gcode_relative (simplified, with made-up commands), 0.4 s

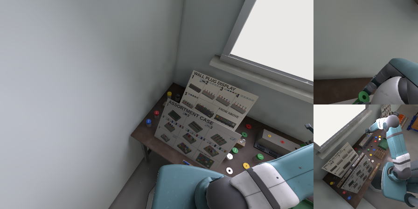R 447 -558 172, 14 1 -99, 40 -92 4, 0, tips 15 36 124, 16 57 126, 7 45 65. Base. Camera 10 188 910, 56 12 -82, 21 -98 0

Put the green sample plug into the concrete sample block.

G91 G1 X-1.3 Y-1.9 Z-13.8 A0.2 B-0.3 C-0.5 S0.5
